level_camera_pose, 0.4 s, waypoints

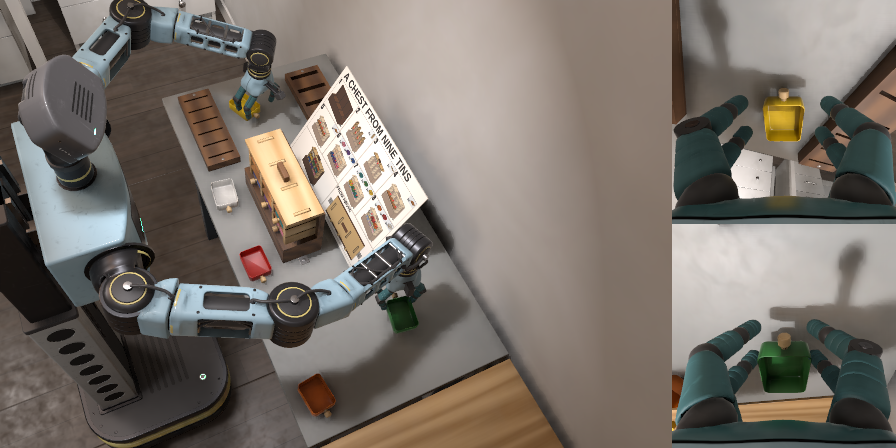R 245 1290 574, 2 100 -7, 96 0 29, 44, tips 19 -30 131, 19 30 131, -19 35 132, -19 -34 132. L -118 1284 1136, -11 99 9, -66 0 -75, 71, tips 19 44 131, 19 -43 131, -19 -43 131, -19 43 131. Base. Camera 1352, 7 86 51, 100 -8 0
R561822393502600493596500529044t500500500i500500500m500500500r500500500 L470821534489599509434500425071t500500500i500500500m500500500r500500500 B500500500

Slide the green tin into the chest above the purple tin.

R559820394502600493595500532044m500481497r500517497
